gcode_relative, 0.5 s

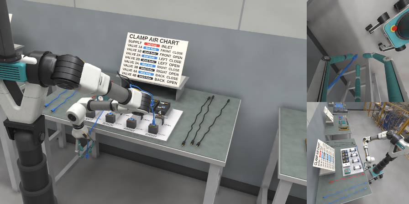R 339 -101 711, 18 -2 -98, -38 92 -9, 38, tips 0 -25 200, 22 13 200, -22 12 200. Base. Camera -934 -678 1803, 86 14 -48, 18 -98 5

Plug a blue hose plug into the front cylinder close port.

G91 G1 X11.0 Y-1.5 Z-10.1 A0.0 B0.0 C0.0 S27.6
M100 (thumb) 0.0 3.6 -0.5
M100 (index) -3.9 -2.0 -0.5
M100 (middle) 4.0 -2.5 -0.6
